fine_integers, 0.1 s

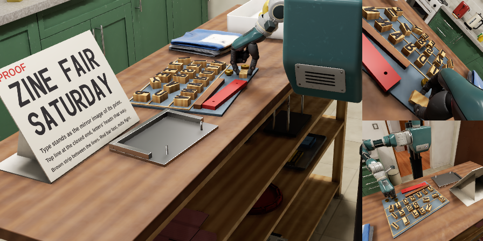R 407 -380 24, 0 0 -100, 97 26 0, 8, tips 15 30 124, 15 64 125, 6 43 70, -10 40 62, -21 40 56. Base. Camera -291 1236 664, 45 -79 -41, -88 -48 -5
40735,-37967,2435,19140,24873,-41,842,1518,3028,12400,1524,6412,12492,635,4326,7027,-953,4004,6231,-2079,3993,5604,0,0,0

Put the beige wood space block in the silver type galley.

40820,-37951,2728,19140,24872,-41,0,1616,4324,12030,1706,5179,12123,632,4324,6811,-953,4003,5935,-2079,3987,5411,-4,-1,1
